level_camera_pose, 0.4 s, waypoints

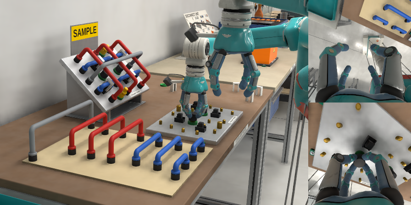R 139 432 1397, 0 100 0, 62 0 79, 22, tips 0 -17 122, 17 0 123, 0 18 122, -18 0 123. L 166 222 914, 0 100 1, -69 0 72, 70, tips 0 42 123, 41 0 123, 0 -41 123, -41 0 123. Base. Camera 477, 1 27 96, 100 -3 0
R535608599500600500562500579022t500500500i500500500m500500500r500500500 L542556479500600501431500572070t500500500i500500500m500500500r500500500 B500500500

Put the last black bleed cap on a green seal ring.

R535609599500600500578500563007t500520489i469499479m500472482r530499482 Li501500500m500499500r499500500
